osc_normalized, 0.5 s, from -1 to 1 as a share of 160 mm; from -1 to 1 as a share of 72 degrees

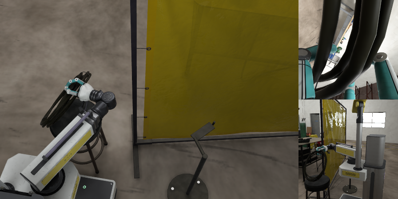R 519 26 946, 26 96 -11, 3 11 99, 22, tips 0 -34 141, 6 9 137, -6 10 138. Camera -366 -501 2379, 52 6 -85, 16 -99 3

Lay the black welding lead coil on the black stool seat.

[-0.004, 0.000, -0.068, 0.040, -0.010, 0.000, 0.91, 0.000, 0.000, 0.000, 0.000, 0.000, 0.000, 0.000, 0.000, 0.000]
